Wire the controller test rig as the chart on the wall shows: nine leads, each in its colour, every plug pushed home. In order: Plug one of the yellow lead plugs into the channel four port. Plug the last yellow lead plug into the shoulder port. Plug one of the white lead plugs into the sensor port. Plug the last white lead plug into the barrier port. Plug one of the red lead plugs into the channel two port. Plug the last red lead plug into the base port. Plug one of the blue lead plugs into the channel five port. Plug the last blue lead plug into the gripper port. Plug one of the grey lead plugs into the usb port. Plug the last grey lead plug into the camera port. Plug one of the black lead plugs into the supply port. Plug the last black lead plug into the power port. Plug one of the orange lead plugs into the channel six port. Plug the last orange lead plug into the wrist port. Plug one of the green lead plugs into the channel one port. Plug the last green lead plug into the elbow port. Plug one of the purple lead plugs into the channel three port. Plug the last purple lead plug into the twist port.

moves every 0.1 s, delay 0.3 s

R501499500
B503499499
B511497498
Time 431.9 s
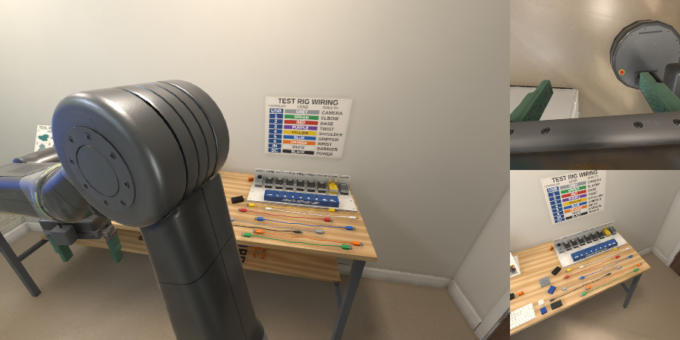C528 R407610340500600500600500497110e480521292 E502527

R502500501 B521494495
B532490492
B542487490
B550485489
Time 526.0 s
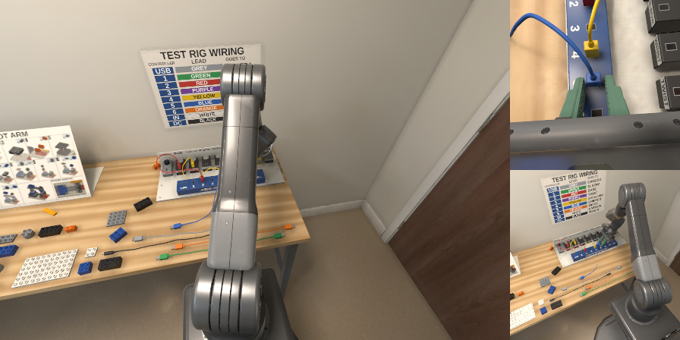C544 R475680418438578488481500598024e495559371 E488544

R499441497499501500500
R494444491493508499500
R488456484486517499500
R483476479480523498500
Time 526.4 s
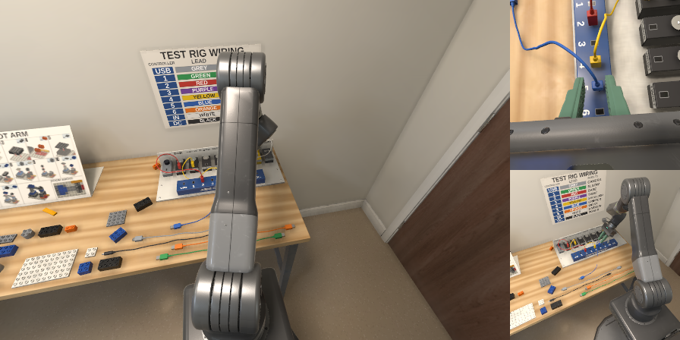C545 R475665417438578488481500598025e494551365 E488544

R481493477477526498500
R479502477476527498500
R479503478475527498500
R478502478475526498500
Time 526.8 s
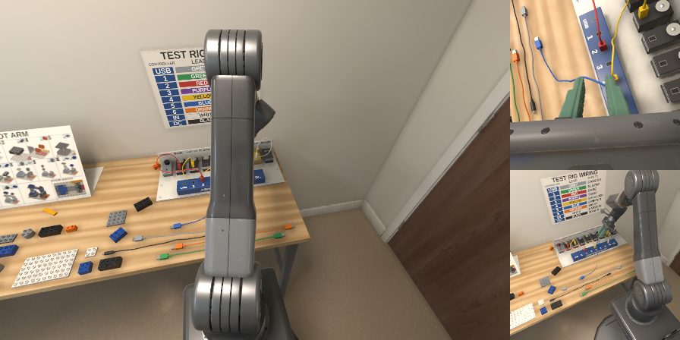C544 R468650410437576487513527596025e491538353 E488544

R478502477475526497500
R478503476475526497500
R478504476474526497500
R479504477474526497500
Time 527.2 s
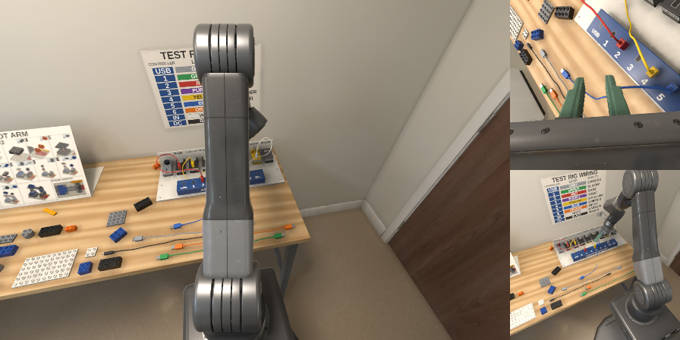C544 R460651402434574486544553572025e488536351 E488544

R480504476474526497500
R480504475474525497500
R480504476473525497500
R480504477473525496500
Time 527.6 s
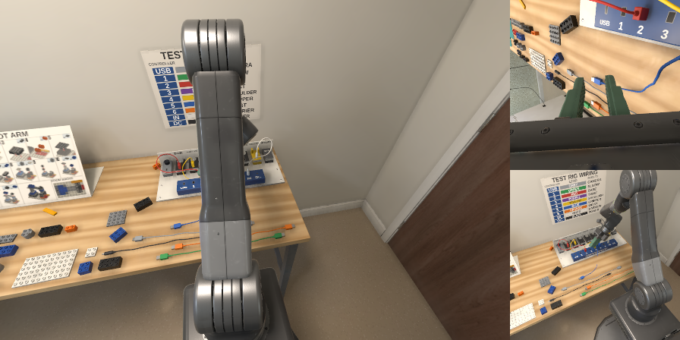C544 R450653391431571484568571519025e484534347 E488544

R480504476473524496500
R480503475473524496500
R480503475473524496500
R480504475473523496500
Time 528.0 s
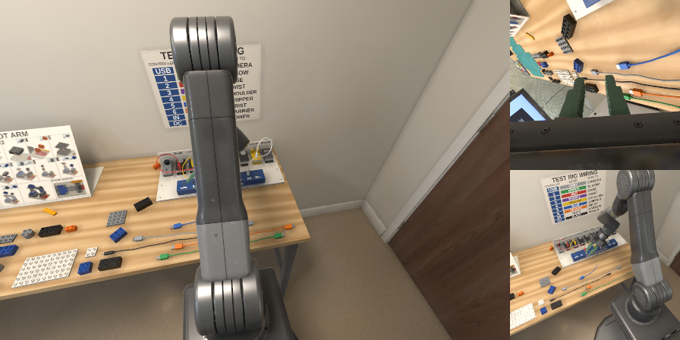C544 R441655381429568482569563465025e480533346 E488544

R479506474472523496500
R479510475472523495500
R481517477473522495500
R485532481477518496500
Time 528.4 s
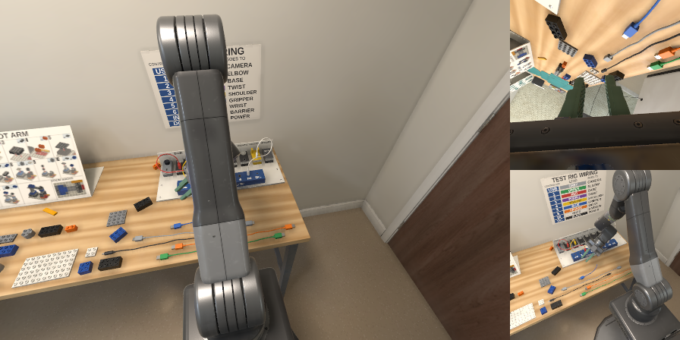C544 R432657370426565480552536422025e475533345 E488544

R490545485482514498500
R495542491490508499500
R499529496
R501514499
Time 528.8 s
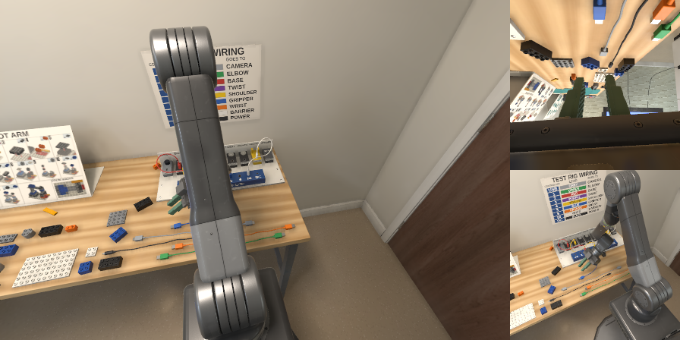C544 R425670362424562479529502404025e469542354 E488544

hold
hold
hold
hold
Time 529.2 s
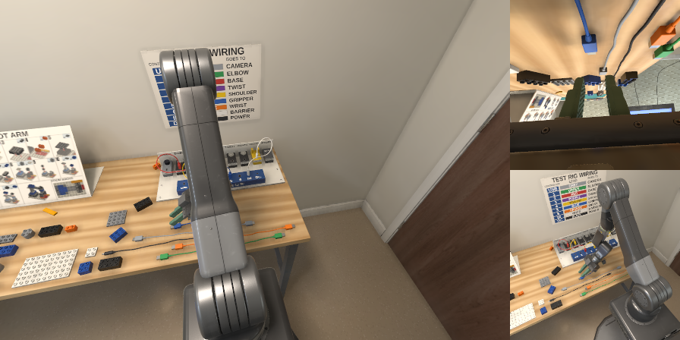C544 R425678362424562479526500404025e468549361 E488544

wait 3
R502510502500499500500
R503521503500498500500
R503523503
R502518501500499500500
R501513499
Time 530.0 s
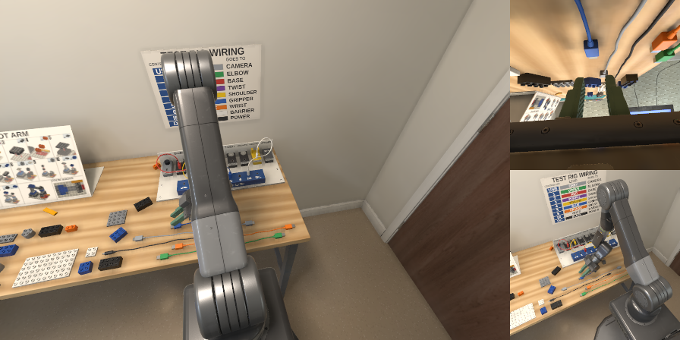C544 R425681363424562478527500404025e468550362 E488544

R500509499
R500504499
hold
hold
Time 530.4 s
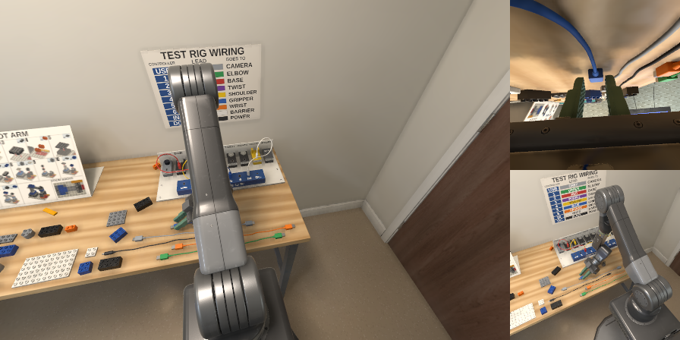C544 R426689363425562477529499404025e467558368 E488544

R500500499501500500475
hold
R500499499500500500500
hold
hold
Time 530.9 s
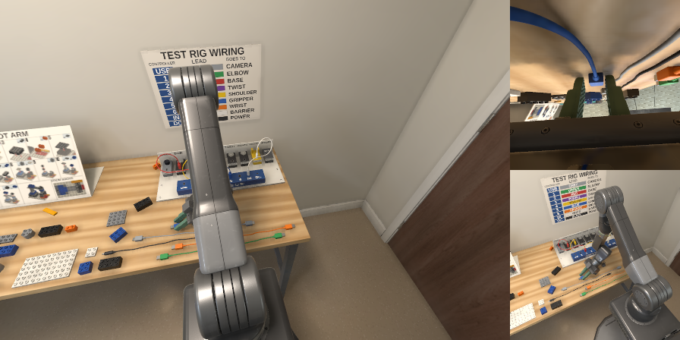C544 R426690363425562478529500404025e467559369 E488544

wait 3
R501487499
R501473499
R500459498
R500449498
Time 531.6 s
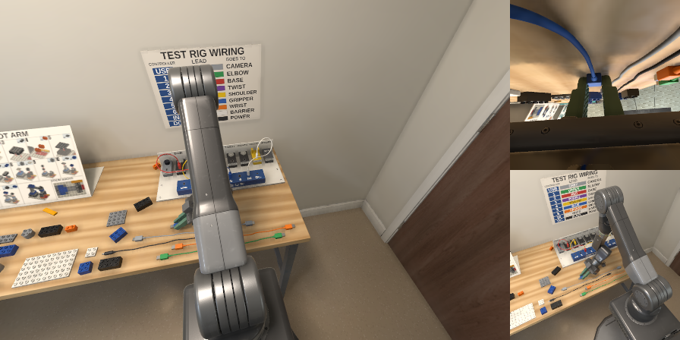C544 R426689363425562477529500404016e467559368 E488544

R500443500
R502444502500500498500
R509449511501500493500
R517456522502500489500
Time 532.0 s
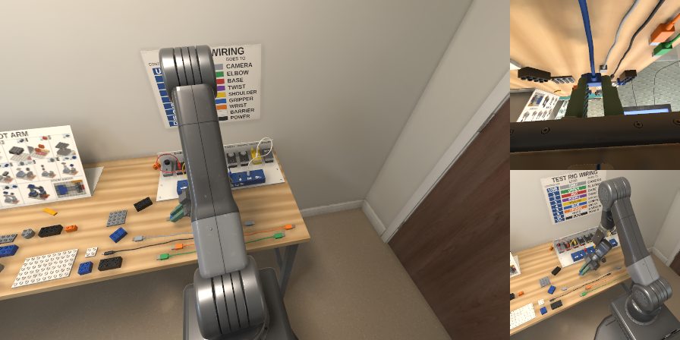C544 R426670363425562478528500404016e470539352 E488544

R525469535504500483500
R531481544505500478500
R534489548506501475500
R536494548506501474500
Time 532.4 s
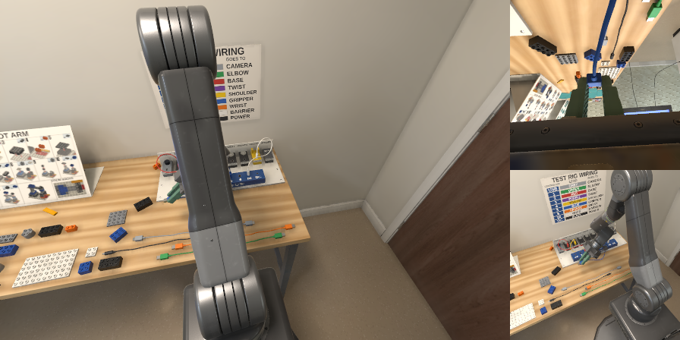C544 R431650370433571479528499404016e474526334 E488544

R537496548507501474500
R537496548507501474500
R537496547507501474500
R538498547507501474500
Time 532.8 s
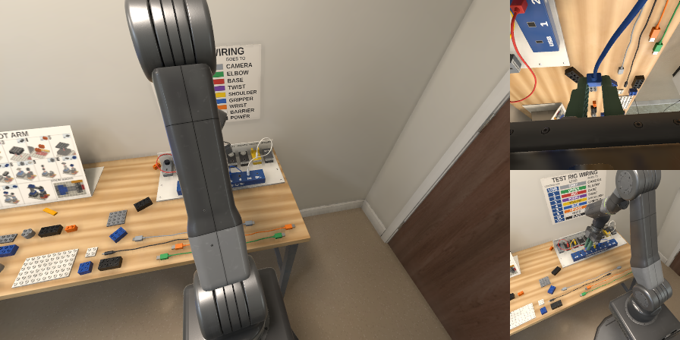C544 R444645387458590485527496404016e474525332 E488544

R537497548507501474500
R535495549507501474500
R533496551507501474500
R533497551507500473500
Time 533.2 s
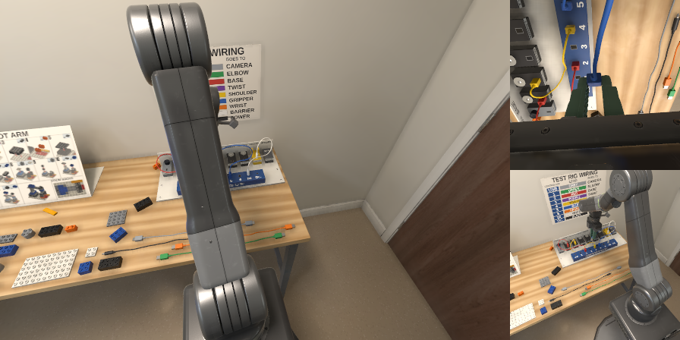C544 R460643408494600494524496403016e471528337 E488544

R534498549507500473500
R535500545508500475500
R532512538507500478500
R526527530505500483500
